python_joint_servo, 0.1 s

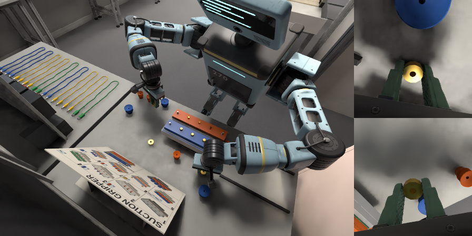R joints 133 46 -100 114 98 -87 75, 464 -203 94, 1 -1 -100, -14 -99 1, 26. L joints 125 34 -105 92 -85 78 -95, 548 179 15, -1 0 -100, 47 -88 0, 27. Torso joints 380. Base. Camera 807 221 729, -45 -36 -82, -66 75 3
right.servo_j([2.321, 0.804, -1.744, 1.990, 1.718, -1.516, 1.304])
right.gripper.move(0.026)
left.servo_j([2.177, 0.599, -1.829, 1.608, -1.486, 1.370, -1.664])
left.gripper.move(0.027)
torso.move(0.380)
base.move(0.000, 0.000, 0.000)

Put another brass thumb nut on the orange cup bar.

right.servo_j([2.337, 0.679, -1.692, 1.976, 1.765, -1.542, 1.348])
right.gripper.move(0.017)
left.gripper.move(0.016)
